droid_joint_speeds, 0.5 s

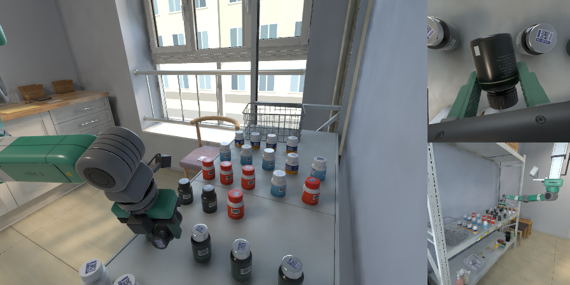R joints 28 75 -69 45 82 -89 88, 666 -7 104, 0 31 -95, 96 28 9, 45. Torso joints 152. Base. Camera 935 -256 457, -44 80 -40, 89 46 -6

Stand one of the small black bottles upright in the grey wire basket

[0.01, 0.10, 0.04, 0.04, 0.04, -0.11, 0.06, 0.67, 0.000, 0.000, 0.000, 0.000]
